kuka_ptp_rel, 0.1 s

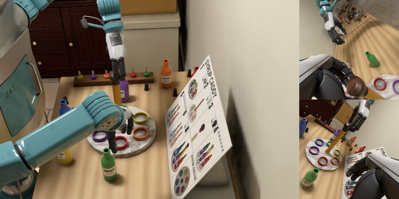R joints 92 43 -76 89 110 -72 -40, 510 -145 247, 0 0 -100, 11 99 0, 59, tips 15 10 124, 21 84 125, 4 84 125. L joints 128 51 -117 123 100 -42 9, 424 122 259, 0 -1 -100, -51 86 -1, 33, tips 12 -19 123, 26 -71 126, 6 -63 124. Torso joints 322. Base. Camera 789 -874 1026, -20 74 -64, 97 23 -4

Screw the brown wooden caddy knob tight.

R: PTP_REL {A1 -0.01, A2 -0.02, A3 0.00, A4 -0.06, A5 0.01, A6 -0.01, A7 -0.04}
R: GRIP(59.8)
L: GRIP(52.1)
L: SET_thumb({thumb_x 1.0, thumb_y 5.8, thumb_z 1.0})
L: SET_index({index_x -0.9, index_y -8.8, index_z 0.0})
L: SET_middle({middle_x 0.0, middle_y -13.1, middle_z 1.1})
